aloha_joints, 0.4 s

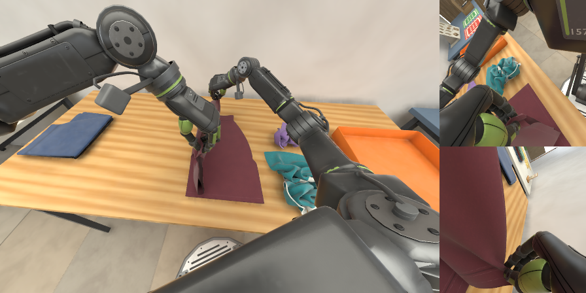R joints 66 35 -43 63 74 -62 -57, 691 -259 134, 42 -11 -90, 47 88 11, 0, tips 18 44 124, 21 58 127, 4 52 125, -12 47 122, -27 49 109. L joints 102 14 -77 100 118 -78 -28, 322 -68 259, 8 13 -99, 46 87 15, 0, tips 17 -47 120, 19 -61 126, 3 -57 125, -12 -53 122, -28 -55 110. Torso joints 365. Base. Head -22 50. Camera 95 -31 529, 59 -24 -77, -38 -93 0
[1.787, 0.241, -1.335, 1.750, 2.058, -1.365, -0.494, 0.00, 0.017, -0.047, 0.120, 0.019, -0.061, 0.126, 0.003, -0.057, 0.125, -0.012, -0.053, 0.122, -0.028, -0.055, 0.110, 1.153, 0.605, -0.744, 1.098, 1.289, -1.075, -0.990, 0.00, 0.018, 0.044, 0.124, 0.021, 0.058, 0.127, 0.004, 0.052, 0.125, -0.012, 0.047, 0.122, -0.027, 0.049, 0.109, 0.365, 0.000, 0.000, 0.000, -0.386, 0.873]

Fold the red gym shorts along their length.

[1.784, 0.254, -1.333, 1.754, 2.059, -1.370, -0.501, 0.00, 0.019, -0.067, 0.109, 0.020, -0.040, 0.118, 0.004, -0.049, 0.121, -0.012, -0.053, 0.121, -0.028, -0.055, 0.110, 1.157, 0.600, -0.746, 1.095, 1.286, -1.074, -0.989, 0.00, 0.016, 0.057, 0.118, 0.020, 0.044, 0.123, 0.004, 0.049, 0.124, -0.012, 0.047, 0.122, -0.027, 0.049, 0.109, 0.365, 0.000, 0.000, 0.000, -0.386, 0.873]
